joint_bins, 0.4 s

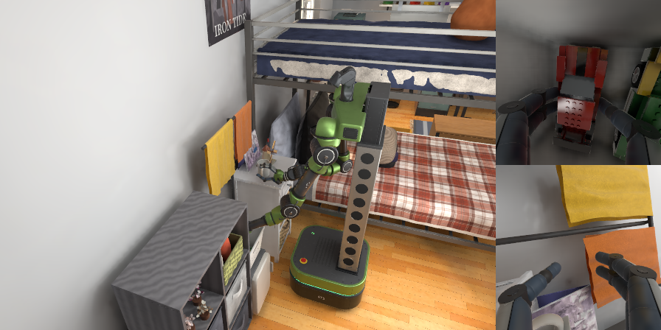R joints -51 -17 122 -44 -51 47, 473 46 832, 92 25 31, -30 -8 95, 50, tips 0 -34 146, 12 33 147, -12 33 147. L joints 21 18 48 21 -75 62, 497 387 395, 0 32 -95, 0 -95 -32, 51, tips 0 34 144, 12 -35 146, -12 -35 146. Torso joints 408. Camera -140 1653 1985, 33 -77 -54, -93 -38 -3

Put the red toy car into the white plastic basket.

128 128 128 128 128 128 101 128 128 128 128 128 128 128 128 128 128 126 134 128 125 130 75 128 133 131 128 123 130 128 124 129 128
